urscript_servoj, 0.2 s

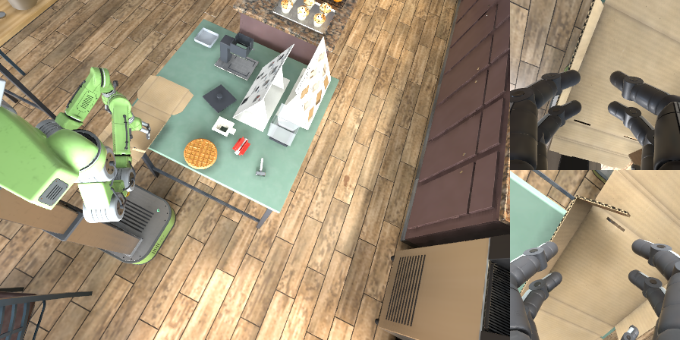R joints -31 -39 79 72 119 148 23, 362 -30 856, 0 0 -100, -61 79 0, 75, tips 18 -45 147, 18 46 147, -18 45 146, -18 -46 146. L joints -11 -24 67 71 117 151 -119, 439 127 847, 0 -1 -100, 39 -92 1, 29, tips 18 22 146, 18 -23 146, -18 -23 146, -18 23 146. Torso joints 673. Base. Camera -22 -723 2064, 38 7 -92, 43 -89 11
servoj([-0.5404, -0.6721, 1.3817, 1.2577, 2.0844, 2.5894, 0.3991]) # right
rq_move(104) # right
set_thumb([0.018, -0.045, 0.147]) # right
set_index([0.018, 0.046, 0.147]) # right
set_middle([-0.018, 0.045, 0.146]) # right
set_ring([-0.018, -0.046, 0.146]) # right
servoj([-0.1895, -0.4234, 1.1752, 1.2395, 2.0493, 2.6430, -2.0786]) # left
rq_move(196) # left
set_thumb([0.018, 0.022, 0.146]) # left
set_index([0.018, -0.023, 0.146]) # left
set_middle([-0.018, -0.023, 0.146]) # left
set_ring([-0.018, 0.023, 0.146]) # left
set_torso([0.673])
set_base([0.000, 0.000, 0.0000])

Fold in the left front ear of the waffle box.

servoj([-0.5294, -0.6072, 1.3819, 1.1789, 2.1084, 2.5596, 0.2901]) # right
rq_move(130) # right
set_thumb([0.018, -0.039, 0.147]) # right
set_index([0.018, 0.036, 0.147]) # right
set_middle([-0.018, 0.037, 0.146]) # right
set_ring([-0.018, -0.037, 0.146]) # right
servoj([-0.1324, -0.4733, 1.1906, 1.2794, 2.0239, 2.6623, -2.0335]) # left
rq_move(220) # left
set_thumb([0.018, 0.013, 0.146]) # left
set_index([0.018, -0.015, 0.146]) # left
set_middle([-0.018, -0.015, 0.146]) # left
set_ring([-0.018, 0.012, 0.146]) # left
